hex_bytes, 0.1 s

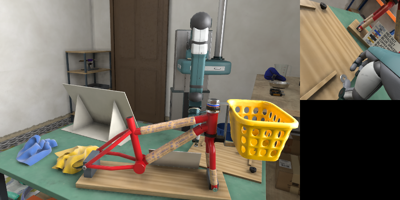R 232 470 965, 0 100 0, -19 0 -98, 15, tips 17 26 107, 17 68 108, 6 44 74. Base. Camera 1234, 0 26 97, 100 -2 0

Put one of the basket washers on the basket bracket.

800806848800800800D83800800800800800800800800800800800800
